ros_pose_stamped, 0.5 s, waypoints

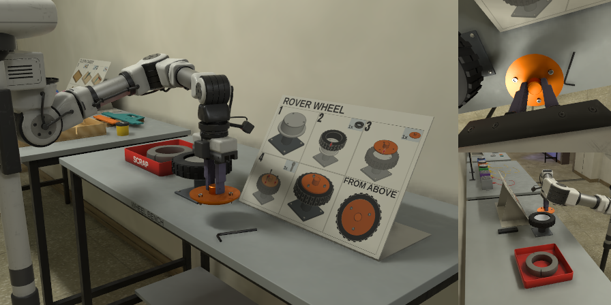R 493 -382 81, 0 -1 -100, -8 -100 1, 27. Base. Camera -200 -1178 438, 66 71 -25, 73 -68 0
pose: {position: {x: 0.4932, y: -0.3822, z: 0.0806}, orientation: {x: 0.999, y: -0.040, z: 0.000, w: 0.003}}
gripper: {position: 0.0272}
base: {forward: 0.0000, left: 0.0000, turn_left: 0.000}

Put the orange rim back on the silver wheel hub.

pose: {position: {x: 0.5074, y: -0.3553, z: 0.1635}, orientation: {x: 0.999, y: -0.040, z: 0.001, w: 0.004}}
gripper: {position: 0.0007}
base: {forward: -0.0002, left: 0.0001, turn_left: 0.000}
